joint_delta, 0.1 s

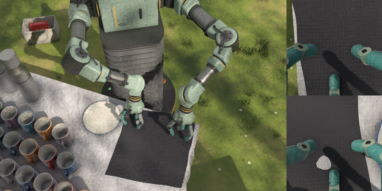R joints 99 8 -128 102 -126 74 49, 498 -60 25, 27 -15 -95, -84 -51 -15, 60, tips 0 -38 146, 33 19 147, -32 19 146. L joints 89 32 -114 88 -116 58 -43, 595 154 25, 27 -16 -95, -2 -99 16, 60, tips 0 38 146, 33 -19 147, -32 -18 146. Torso joints 279. Camera 1193 -54 1278, -56 4 -83, 15 99 -5

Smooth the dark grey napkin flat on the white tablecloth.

R497486503500498508512501t500500500i500500500m499501500 L496501502487506494487501t500500500i500500500m499498501
